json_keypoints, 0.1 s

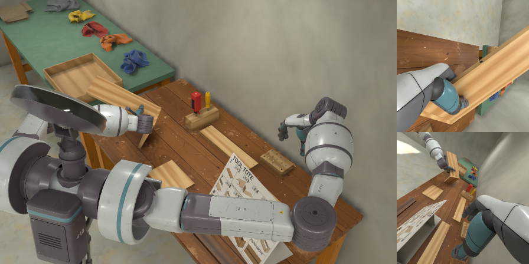R 577 -603 434, -1 -1 -100, 64 77 -2, 88, tips 21 4 153, 30 112 155, 6 112 154. L 864 189 220, 99 16 -3, 12 -55 83, 8, tips 22 -44 153, 30 -73 155, 6 -71 153. Base. Camera -616 -596 1500, 72 23 -66, 29 -96 -1
{"right": {"points": [578.6, -602.2, 553.7, 542.5, -644.9, 434.6, 612.1, -561.9, 432.9], "thumb": [21.2, 3.5, 153.3], "index": [29.7, 112.1, 154.6], "middle": [5.8, 112.2, 154.1]}, "left": {"points": [746.2, 168.9, 224.1, 866.1, 181.1, 231.8, 862.8, 196.2, 208.8], "thumb": [22.4, -43.9, 152.8], "index": [29.6, -72.7, 155.0], "middle": [5.7, -71.3, 153.3]}, "base": [0.0, 0.0, 0.000]}

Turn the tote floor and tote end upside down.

{"right": {"points": [578.7, -602.3, 554.2, 542.5, -645.1, 435.0, 612.4, -561.7, 433.4], "thumb": [21.0, 3.5, 153.3], "index": [29.8, 111.8, 154.7], "middle": [5.8, 112.1, 154.1]}, "left": {"points": [748.1, 147.6, 222.0, 867.5, 162.6, 226.1, 864.8, 174.8, 210.5], "thumb": [22.8, -87.1, 130.8], "index": [29.3, -35.7, 135.9], "middle": [6.5, -59.2, 147.1]}}
